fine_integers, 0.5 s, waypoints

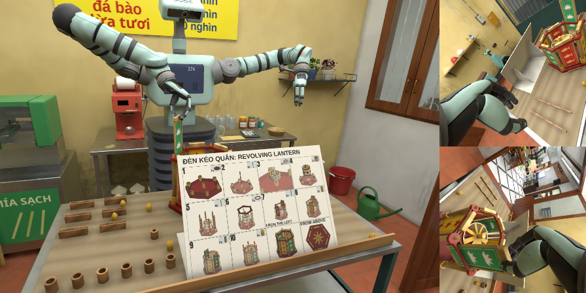R 418 -112 319, 40 -23 -89, 52 85 2, 7, tips 12 26 104, 17 46 105, 4 45 105. L 410 367 350, 0 0 -100, -87 50 0, 29, tips 12 -19 104, 17 -60 106, 3 -60 105. Base. Camera 1237 -321 510, -87 38 -33, 39 92 3
41826,-11244,31922,7294,25661,-1591,726,1239,2556,10446,1722,4577,10547,412,4506,10483,40968,36697,34972,-15729,27181,-40,2919,1219,-1854,10431,1734,-6031,10560,317,-6034,10545,0,0,0

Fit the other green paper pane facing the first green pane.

41904,-11059,30522,7171,25712,-1623,0,1283,3667,10139,1693,4002,10341,418,3919,10168,40971,36645,34962,-15730,27180,-36,2902,1231,-1830,10433,1731,-6036,10557,322,-5964,10534,5,2,0
